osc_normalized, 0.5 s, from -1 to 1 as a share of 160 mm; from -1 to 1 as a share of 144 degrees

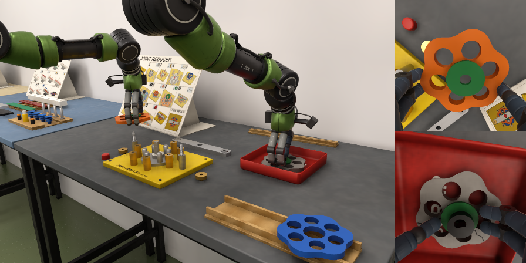R 627 -257 867, 0 0 -100, -98 -22 0, 49, tips 0 -34 131, 12 32 132, -12 33 132. L 515 202 951, 0 0 -100, 77 64 0, 100, tips 0 59 146, 12 -58 147, -12 -56 147. Base. Camera -124 -647 1202, 71 65 -29, 67 -74 -4

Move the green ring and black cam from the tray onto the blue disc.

[0.004, 0.002, 0.000, 0.000, 0.000, 0.000, 0.35, 0.000, 0.027, -0.015, 0.000, -0.027, -0.013, 0.000, -0.027, -0.013, 0.000, 0.000, 0.000, 0.000, 0.000, 0.000, -0.35, 0.000, 0.000, 0.000, 0.000, 0.000, 0.000, 0.000, 0.000, 0.000, 0.000, 0.000, 0.000]
